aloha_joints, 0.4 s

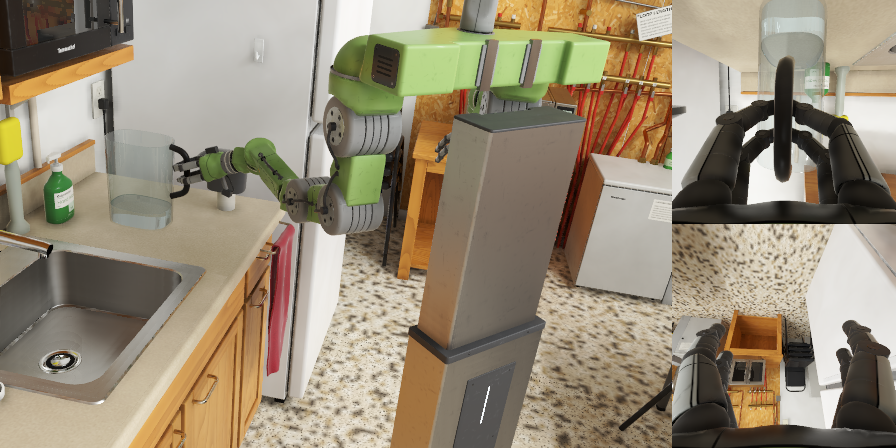R joints 39 -25 70 93 135 130 40, 437 -468 1119, 46 -32 -83, 57 82 0, 126, tips 18 -74 147, 18 74 147, -18 74 147, -18 -74 147. L joints -7 3 58 34 109 58 137, 747 273 1051, 75 54 -37, -58 81 0, 0, tips 18 6 144, 18 -5 143, -18 -5 143, -18 6 143. Torso joints 788. Camera -849 930 1709, 73 -55 -41, -56 -82 10
[-0.126, 0.048, 1.012, 0.602, 1.897, 1.020, 2.388, 0.00, 0.018, 0.006, 0.144, 0.018, -0.005, 0.143, -0.018, -0.005, 0.143, -0.018, 0.006, 0.143, 0.674, -0.438, 1.220, 1.620, 2.357, 2.276, 0.705, 1.00, 0.018, -0.074, 0.147, 0.018, 0.074, 0.147, -0.018, 0.074, 0.147, -0.018, -0.074, 0.147, 0.788]

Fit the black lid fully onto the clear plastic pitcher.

[-0.126, 0.047, 1.013, 0.602, 1.900, 1.021, 2.386, 0.02, 0.018, 0.009, 0.146, 0.018, -0.010, 0.146, -0.018, -0.009, 0.146, -0.018, 0.009, 0.145, 0.674, -0.438, 1.220, 1.620, 2.357, 2.275, 0.705, 1.00, 0.018, -0.074, 0.147, 0.018, 0.074, 0.147, -0.018, 0.074, 0.147, -0.018, -0.074, 0.147, 0.788]
